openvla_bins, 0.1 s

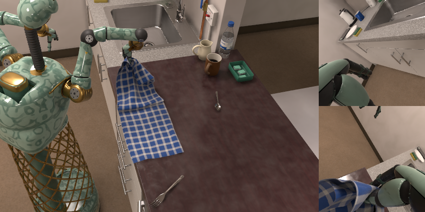R -142 -207 1595, 2 76 64, -59 -51 62, 0, tips 13 40 104, 17 51 105, 3 47 105. L -548 -319 1752, -5 69 72, -15 71 -69, 81, tips 13 10 103, 18 -89 104, 3 -89 105. Camera 1173, 5 -69 -72

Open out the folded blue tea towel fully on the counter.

121 126 145 124 128 123 0 128 128 128 128 128 128 128 128 128 128 128 128 128 128 128 255 128 128 128 128 128 128 128 128 128
